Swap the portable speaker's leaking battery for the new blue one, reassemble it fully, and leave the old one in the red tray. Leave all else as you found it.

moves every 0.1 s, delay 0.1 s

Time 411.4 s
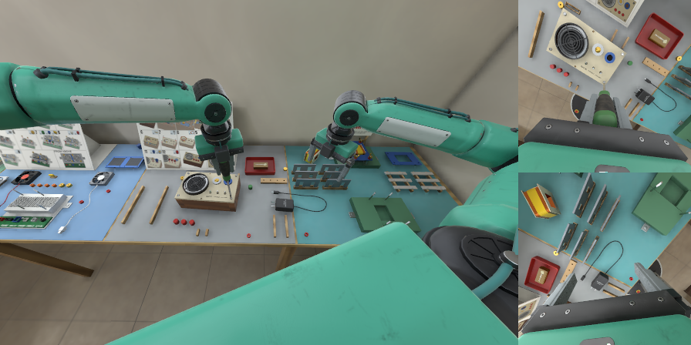C550 R555609346500600500564501423110e640561308 L476597334498600503591500541029e394523292 E480549

L498500497500447500500e508487498
L499499498501467500500
L499498498501488500500
L499499498
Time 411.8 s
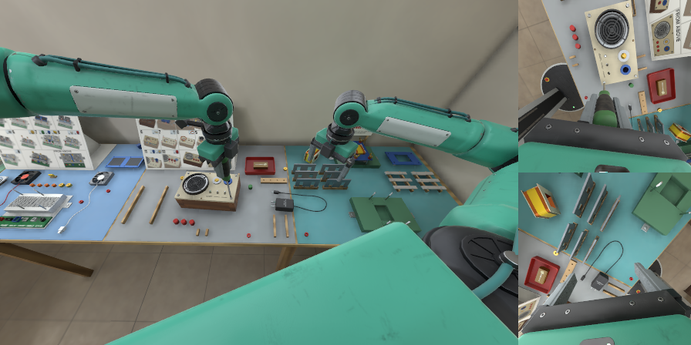C550 R555609346500600500564501423110e640561308 L475597333496600502543500590029e397517291 E480549

hold
L499500499
L500504499
L500508498500504500500
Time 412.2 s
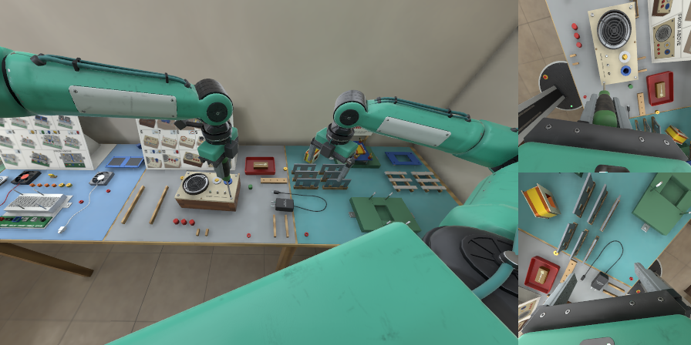C550 R555609346500600500564501423110e640561308 L475597333496600502541500591029e397517291 E480549

L500506499500524500500
L500502500499545500500e494515504
L500502500499556499500
L501503500499558499500e493517503
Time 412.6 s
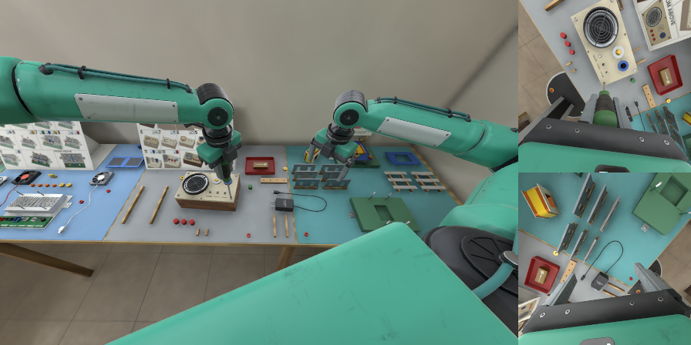C550 R555609346500600500564501423110e640561308 L476599334496600503569500572029e395521292 E480549

L502503499500559500500
L502503499500558500500
L502503499499559500500e494517503
L502503498499559500500
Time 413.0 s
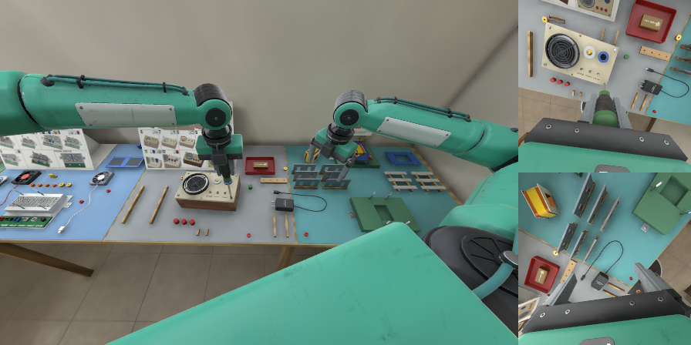C550 R555609346500600500564501423110e640561308 L476599334500600504600501495029e392527293 E480549

L502503497500558500500
L501503497500558500500e495516502
L500503497499559499500
L500503497499558500500e497513502
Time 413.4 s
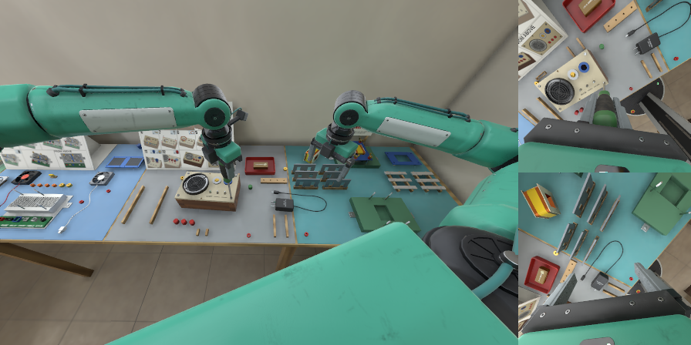C550 R555609346500600500564501423110e640561308 L477599334502600503560501420029e391533294 E480549

L500503496500558500500
L500503496500558500500
L499503496499559500500e500513503
L498503497499558500500e499512502
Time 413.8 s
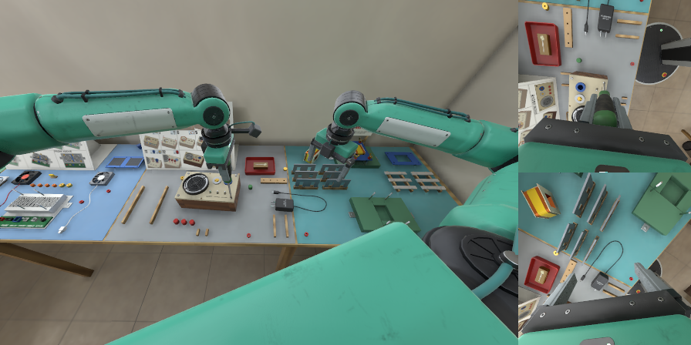C550 R555609346500600500564501423110e640561308 L478599333503600500478501402029e390538295 E480549

L498503497500558500500
L498503497500559500500e502511503
L497503498499558500500
L497503498499559500500e501509502
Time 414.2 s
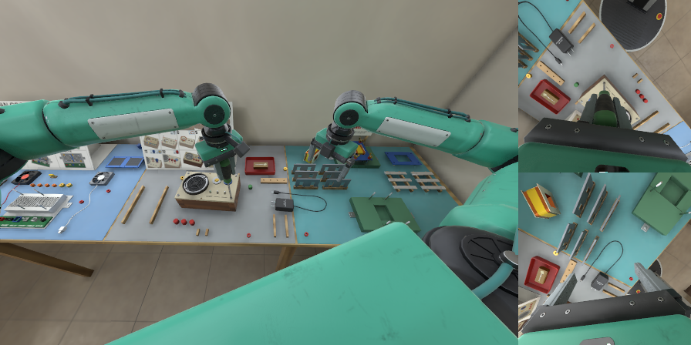C550 R555609346500600500564501423110e640561308 L477599332501600497407500462029e390542296 E480549

L497503498500559500500
L497502499500554500500
L498496499500534500500
L499491499500507499500e501496500
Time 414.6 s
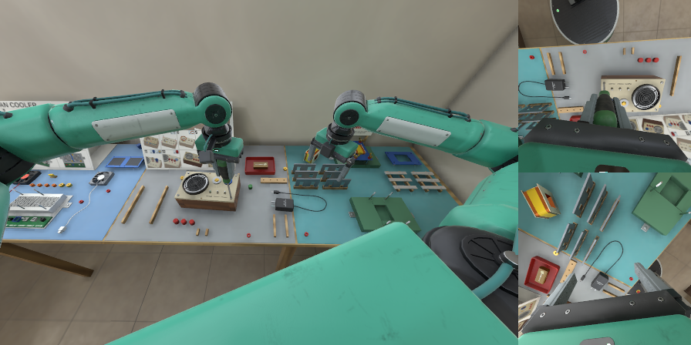C550 R555609346500600500564501423110e640561308 L476599332499600497406500534029e390544296 E480549

L500491498500477499500e501490499
L501495498500455500500e500492499
L502498498500444500500e500494499
L502499499501442500500
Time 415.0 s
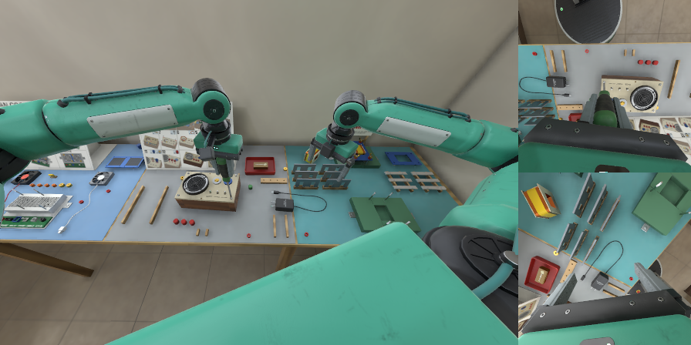C550 R555609346500600500564501423110e640561308 L476597332500600496401500511029e390542296 E480549

L502499499501443500500e499492498
L502499500500443500500
L501498500500442499500e501489498
L501499501500442499500
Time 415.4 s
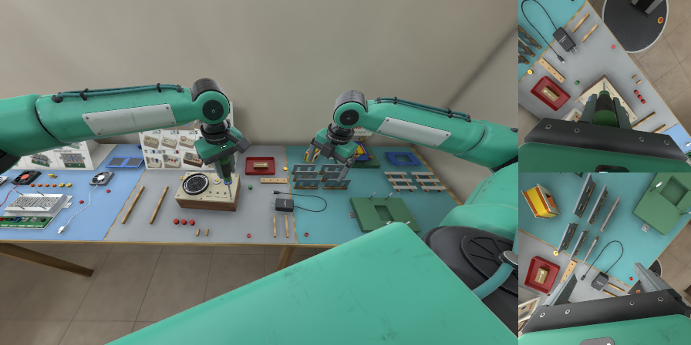C550 R555609346500600500564501423110e640561308 L477597332502600498427500431029e390539295 E480549

L500499501500443500500
L500499501500443500500e503489499
L499498501501442500500
L499499500501442500500e503487498
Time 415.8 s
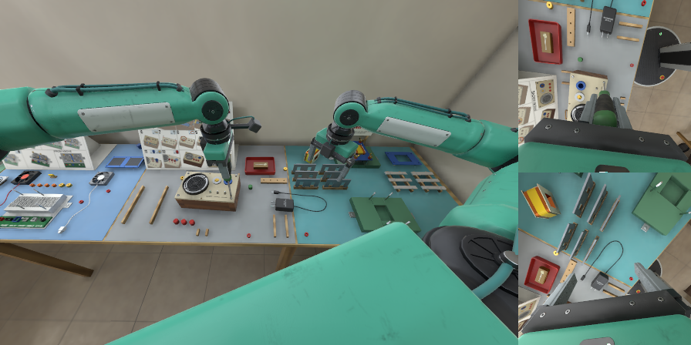C550 R555609346500600500564501423110e640561308 L478596333504600500504500400029e390534294 E480549

L498499500500443500500
L498499501500443499500e505486498
L497498501500443499500
L497498499500442500500
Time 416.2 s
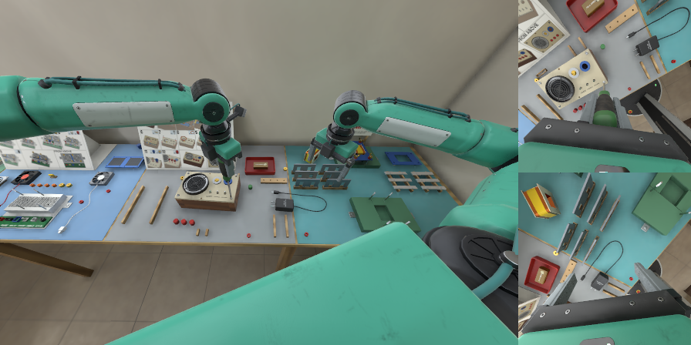C550 R555609346500600500564501423110e640561308 L477596334502600503578500438029e392528293 E480549

L497499498500442500500e507485498
L497499499501443500500
L497499499501442500500e508485498
L497500497500442500500
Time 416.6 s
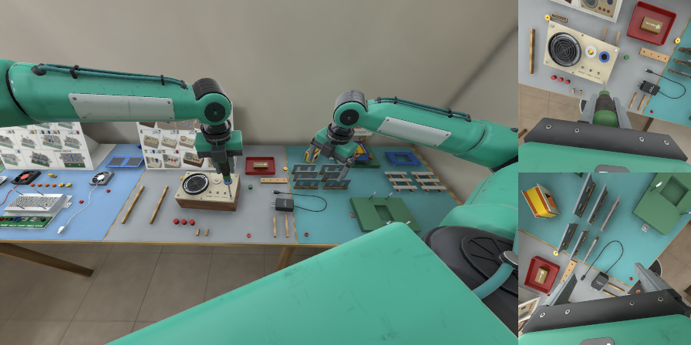C550 R555609346500600500564501423110e640561308 L476596334498600504595500530029e395519291 E480549

L497500497500443499500e509485498
L497500497501446500500
L498499497501466500500
L500499497500488500500
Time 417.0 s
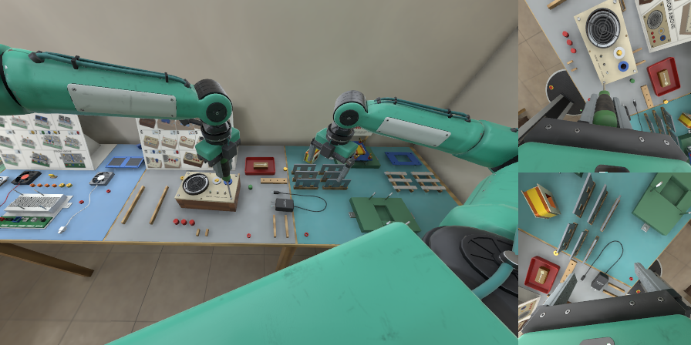C550 R555609346500600500564501423110e640561308 L475597333496600502551500586029e398515290 E480549

L499499499
hold
hold
L500500498
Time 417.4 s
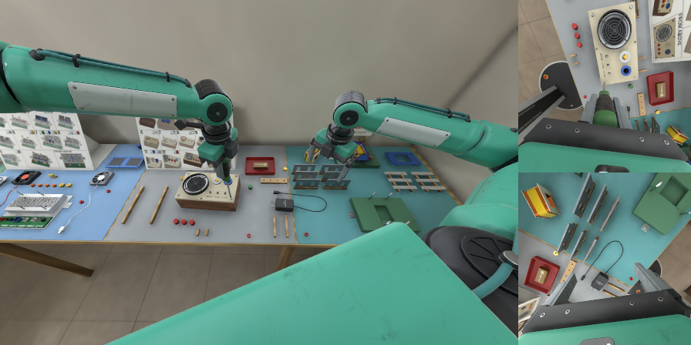C550 R555609346500600500564501423110e640561308 L475597333496600501541500591029e398514290 E480549

L501502498
L500505498
L500507499500504500500
L500505500500524500500
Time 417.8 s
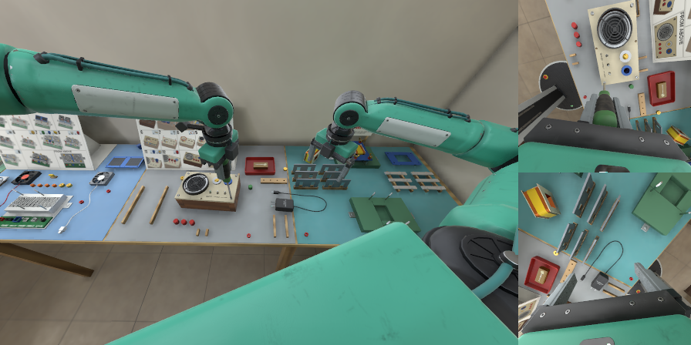C550 R555609346500600500564501423110e640561308 L475599333496600502542500591029e398515291 E480549

L501502500500545499500e494515504
L501503500499556499500
L501503500499558499500e492519504
L502503499499558499500
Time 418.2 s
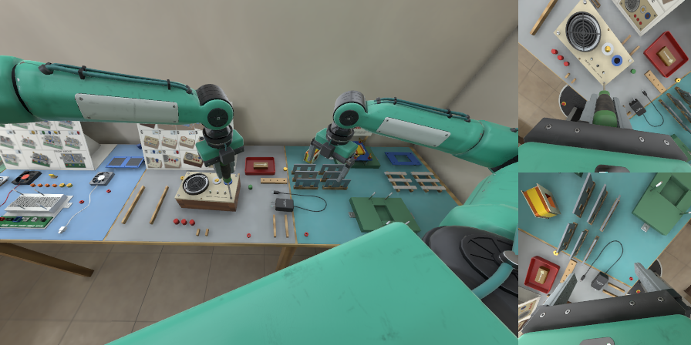C550 R555609346500600500564501423110e640561308 L476599334497600504589501546029e396519292 E480549

L502503499500558499500
L502503498500559500500e493518503
L502503498499559500500
L502503498499558499500e495517503
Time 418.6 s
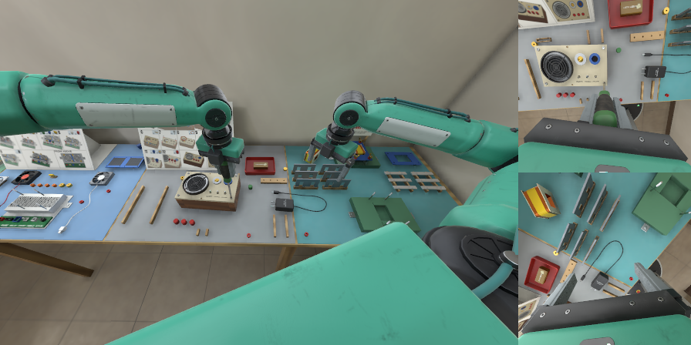C550 R555609346500600500564501423110e640561308 L477599334500600504593501462029e393526293 E480549

L501503497499558499500
L501503497500558499500
L501503496500558499500e497517503
L500503497499558499500e499514503
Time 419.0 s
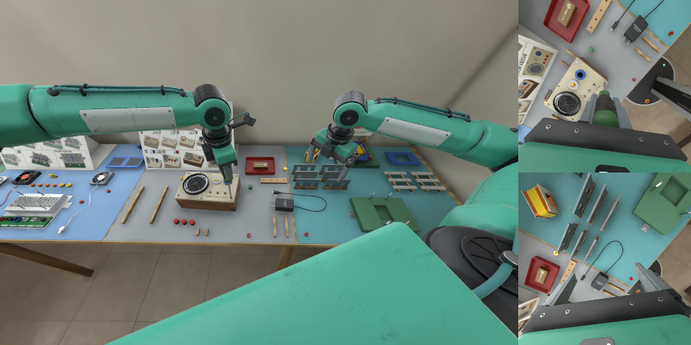C550 R555609346500600500564501423110e640561308 L478599333503600501521501402029e391533294 E480549

L500503496499558499500
L499503496500558499500
L498503496500559499500e498514502
L498503497499559499500e499511502
